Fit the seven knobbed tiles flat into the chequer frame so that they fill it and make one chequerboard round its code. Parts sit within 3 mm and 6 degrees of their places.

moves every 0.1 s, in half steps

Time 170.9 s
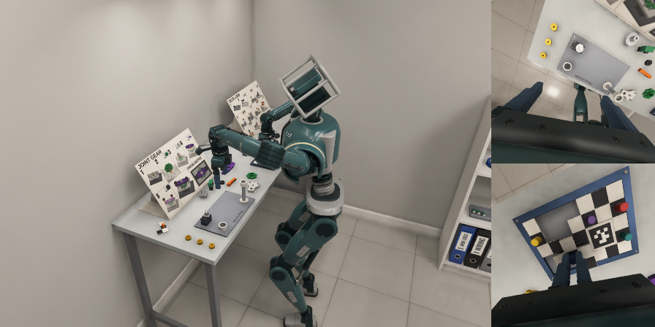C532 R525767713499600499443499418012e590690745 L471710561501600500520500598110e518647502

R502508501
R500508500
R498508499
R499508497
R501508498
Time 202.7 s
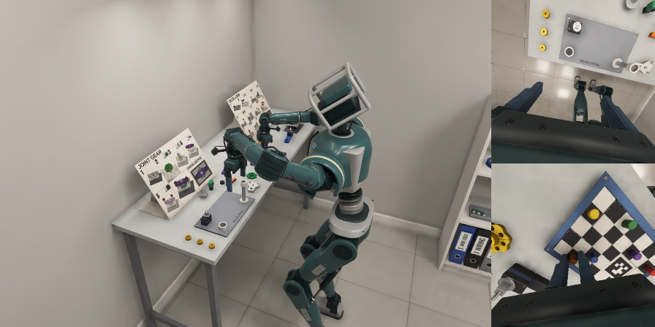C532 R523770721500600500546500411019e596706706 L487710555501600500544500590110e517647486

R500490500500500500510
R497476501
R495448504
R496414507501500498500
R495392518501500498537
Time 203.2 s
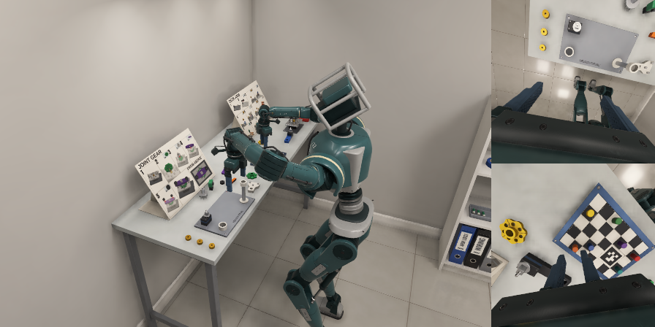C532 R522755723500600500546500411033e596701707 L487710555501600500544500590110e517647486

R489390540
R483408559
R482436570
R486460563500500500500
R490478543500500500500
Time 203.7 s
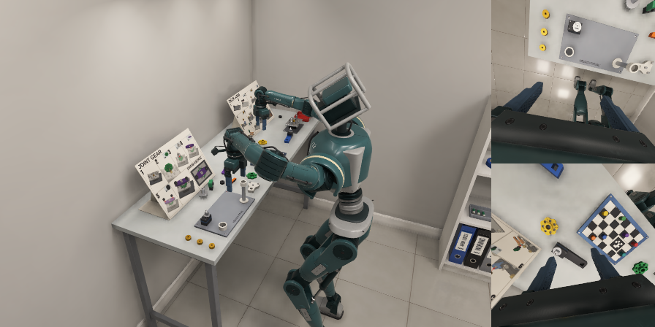C532 R518736738500600499546499411066e584691704 L486710555501600500544500590110e517647486

R495492525
R498498512
hold
hold
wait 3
R500502500
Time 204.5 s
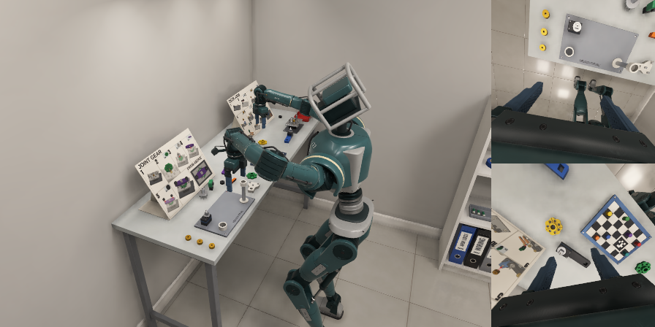C532 R518735740500600499546499411066e581690702 L487710555501600500544500590110e517647486

hold
hold
hold
hold
hold
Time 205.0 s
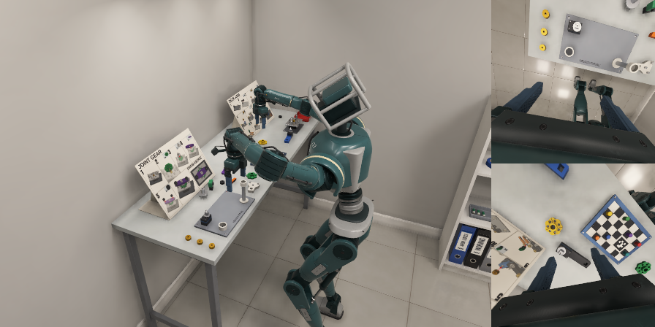C532 R518735740500600499546499411066e581690702 L487710555501600500544500590110e517647486

hold
hold
hold
hold
hold
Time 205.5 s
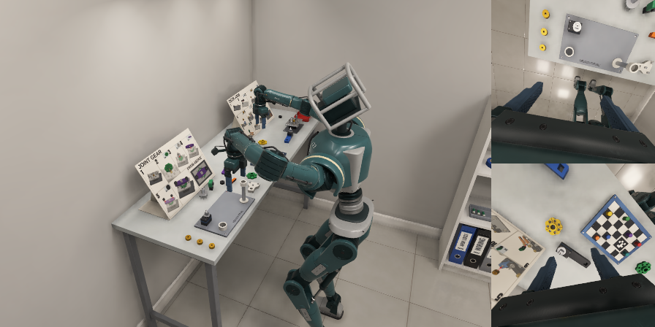C532 R518735740500600499546499411066e581690702 L487710555501600500544500590110e517647486

done
